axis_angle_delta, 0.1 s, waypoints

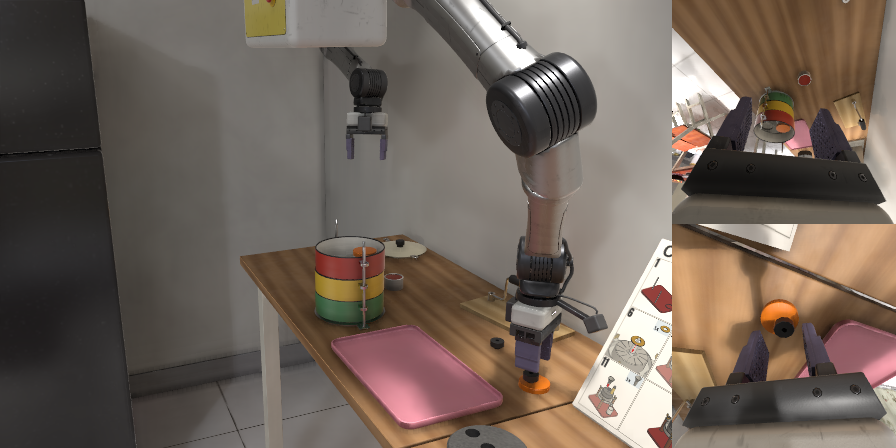R 244 -390 58, -1 0 -100, -87 -50 1, 42. L 233 250 305, -8 -11 -99, 82 -57 0, 70. Base. Camera -415 -1140 562, 36 89 -27, 93 -38 -1

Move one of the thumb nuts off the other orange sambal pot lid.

right position: 0.0 0.0 -1.4; rotation: -0.42 -0.87 0.26 0.1
left position: 0.0 0.0 0.0; rotation: 0.55 -0.26 0.79 0.3
base: 0.1 0.0 0.0
